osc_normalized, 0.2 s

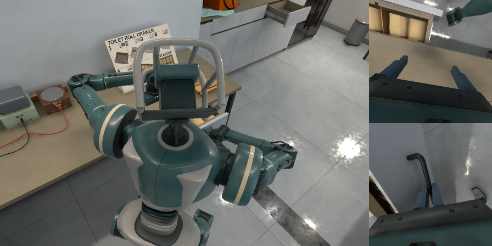R 466 -10 701, 28 46 -84, -44 -72 -54, 10. L 382 242 903, 0 0 -100, -85 53 0, 110. Base. Camera -387 -147 1727, 66 20 -72, 35 -93 7

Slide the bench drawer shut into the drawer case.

[0.074, 0.121, 0.000, 0.000, 0.000, 0.000, 0.87, 0.000, 0.000, 0.000, 0.000, 0.000, 0.000, -1.00, 0.000, 0.000, 0.000]
